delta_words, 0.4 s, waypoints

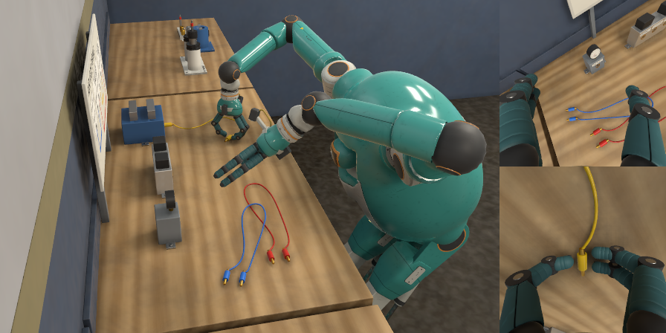R -71 853 1618, -1 100 -5, 91 -1 -42, 24, tips 0 -21 129, 12 20 130, -12 20 131. L -34 620 1023, -74 67 7, 33 26 91, 126, tips 0 75 145, 12 -74 147, -12 -74 147. Base. Camera 859, 0 51 86, 100 0 0

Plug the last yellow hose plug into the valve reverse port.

R down 8 tipaway 0 close 2t500502501i500499500m500498500 B500500500
